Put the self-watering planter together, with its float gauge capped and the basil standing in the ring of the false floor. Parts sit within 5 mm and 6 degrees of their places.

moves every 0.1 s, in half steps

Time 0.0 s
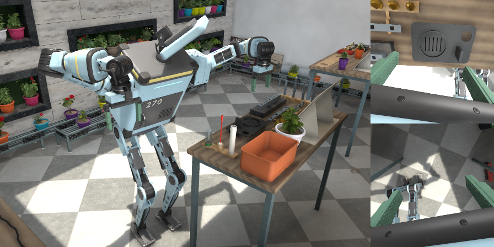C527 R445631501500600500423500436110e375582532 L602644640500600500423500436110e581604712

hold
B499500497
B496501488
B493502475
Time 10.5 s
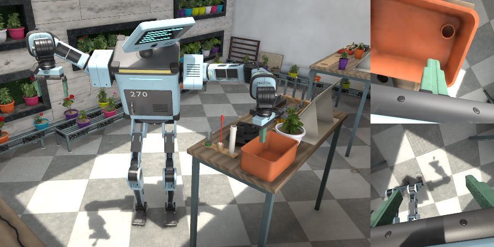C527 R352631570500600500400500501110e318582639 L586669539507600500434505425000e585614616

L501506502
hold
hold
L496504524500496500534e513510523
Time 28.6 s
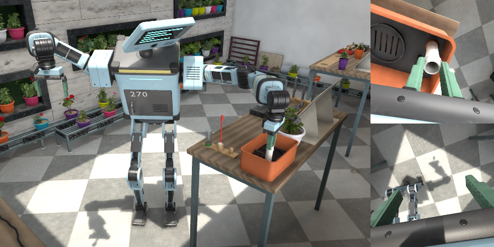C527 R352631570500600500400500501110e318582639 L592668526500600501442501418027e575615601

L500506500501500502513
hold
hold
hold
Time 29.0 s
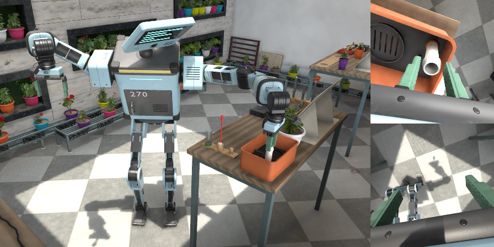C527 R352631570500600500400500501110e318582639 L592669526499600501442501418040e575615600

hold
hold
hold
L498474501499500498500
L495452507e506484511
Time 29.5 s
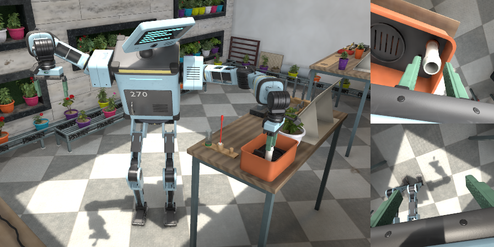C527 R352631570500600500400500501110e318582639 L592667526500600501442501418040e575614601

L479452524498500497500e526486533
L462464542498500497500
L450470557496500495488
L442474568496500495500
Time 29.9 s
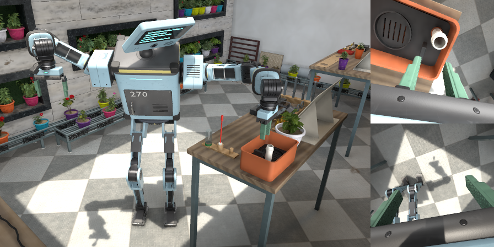C527 R352631570500600500400500501110e318582639 L585658534503600498442500418032e582611612

L434478577496500495500
L428482580496500495500
L428484580498500497500
L429484578498500497500
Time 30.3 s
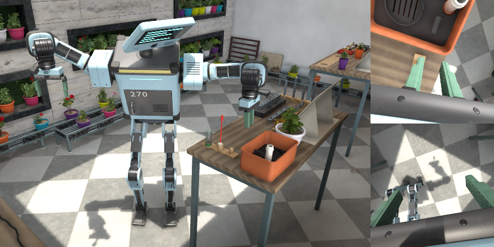C527 R352631570500600500400500501110e318582639 L570653551507600495442500419028e590613626

L430484580499500496500
L429484581499500496500
L429484578498500497500
L431484574496500495500e504508512
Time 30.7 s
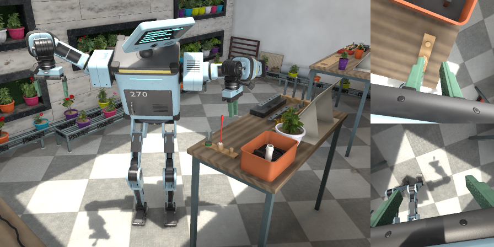C527 R352631570500600500400500501110e318582639 L555650568511599492442500419028e592614633

L438486567e503504508
L454492551500500497500
L470494533
L485498517
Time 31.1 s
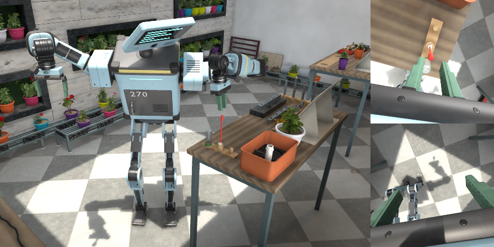C527 R352631570500600500400500501110e318582639 L545647579514599490442500419028e592614634

hold
hold
L503520498500498500500
L506540495
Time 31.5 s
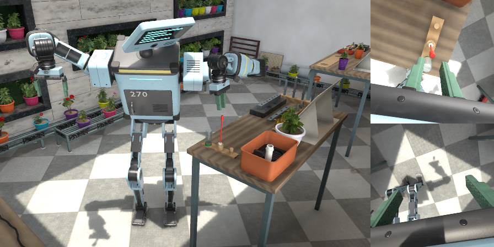C527 R352631570500600500400500501110e318582639 L544649580514599490442500418028e593614635

L509552495
L509554495
L506544495
L503530498
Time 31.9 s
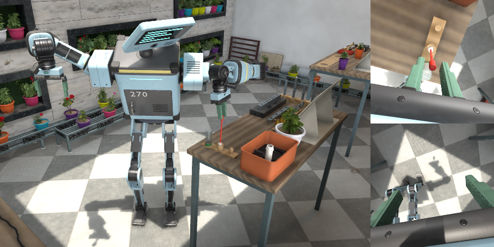C527 R352631570500600500400500501110e318582639 L546660579514599491443500418028e594618637

L502516499
hold
hold
L500500500500500500472
hold
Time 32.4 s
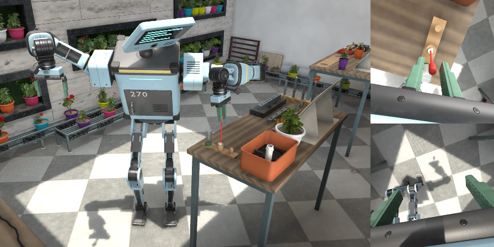C527 R352631570500600500400500501110e318582639 L546662579514599491443500418028e594619637

hold
hold
L500496500
L500480500
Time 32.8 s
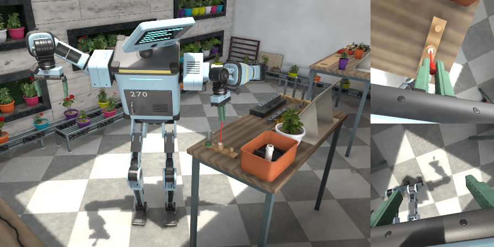C527 R352631570500600500400500501110e318582639 L546662579514599491443500418011e594619637

L500460500
L500452500
L500456500
L500474500
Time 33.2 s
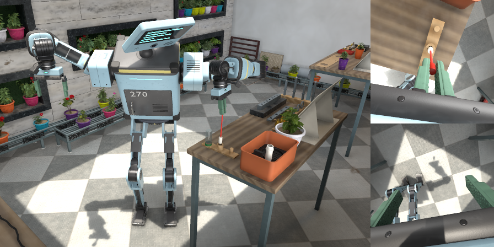C527 R352631570500600500400500501110e318582639 L546652579514599490443500418011e593616636

hold
hold
hold
L512480486
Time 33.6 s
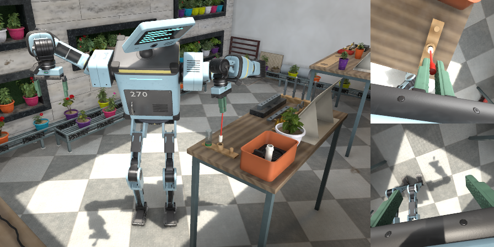C527 R352631570500600500400500501110e318582639 L547651578514599491443500418011e593615636

L528460471
L543448451
L555446437e489482473
L561450429
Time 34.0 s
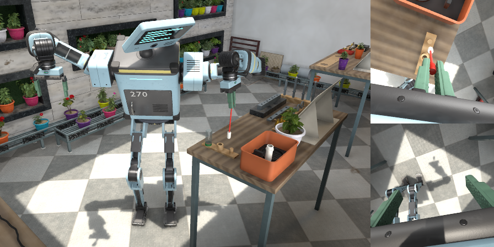C527 R352631570500600500400500501110e318582639 L557640567513599491443500418011e591612632

L563456425
L565456424
L565456424
L565456424e469450461
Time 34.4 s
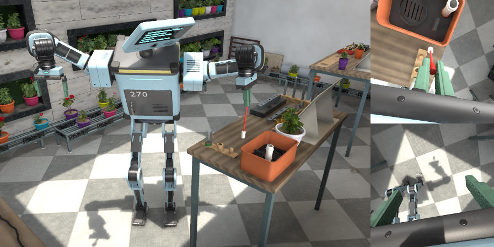C527 R352631570500600500400500501110e318582639 L570630551513599491443500418011e587606624

L565458424e464446460
L564458427e459458448
L564464429
L558474434
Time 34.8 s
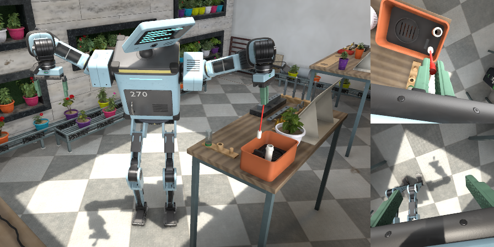C527 R352631570500600500400500501110e318582639 L584622535513599491443500418011e578596614

L548482442500500497500
L542492449
L528510465
L514526482
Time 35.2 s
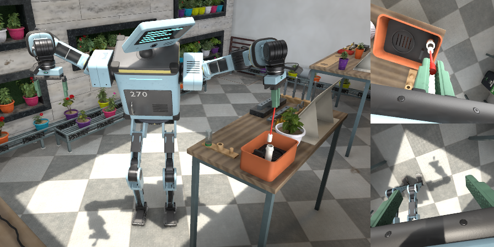C527 R351631570500600500400500501110e318582639 L591622526514599492443501418011e568594602

L506520495
L503508500
hold
hold
hold
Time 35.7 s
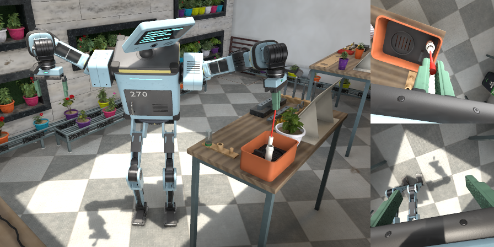C527 R352631570500600500400500501110e318582639 L592624526514599491443501418011e568595602

L502502499498500501500
L502506499
L500510500
L500512500
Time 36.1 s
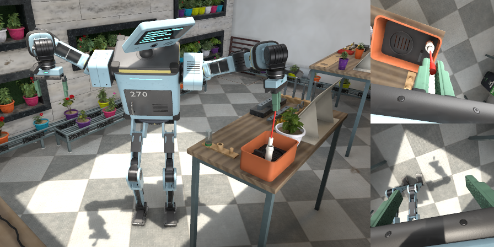C527 R352631570500600500400500501110e318582639 L592625526513599491443500418011e569596602

L500516500
L500524500
L500528500
L500518500
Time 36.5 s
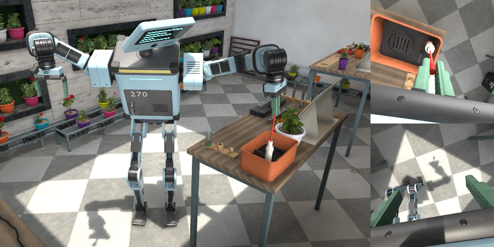C527 R352631570500600500400500501110e318582639 L592629526514599491443500418011e571598603

hold
L500500500
hold
L500506500
L500536500
